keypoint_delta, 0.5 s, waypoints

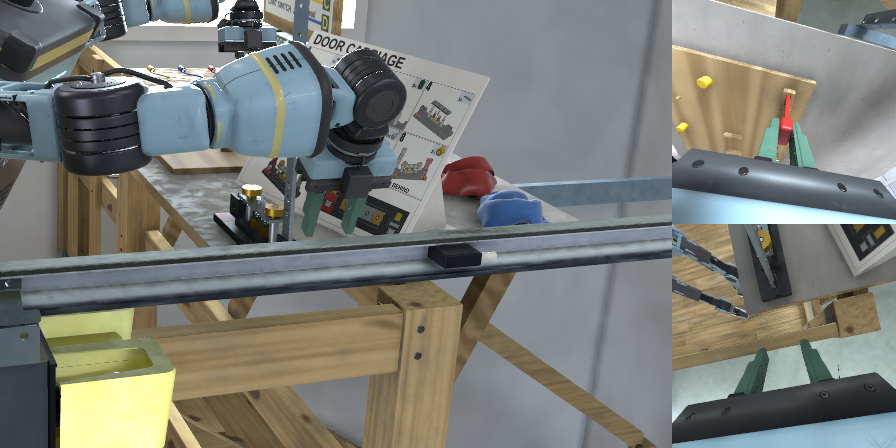R 26 447 1358, -15 93 34, 91 0 41, 45. L -142 465 2261, 10 97 -24, 91 0 40, 15. Base. Camera 555, 2 31 95, 100 -8 0

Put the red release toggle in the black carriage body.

R500500500 L488455465488500494516501506 B500500500
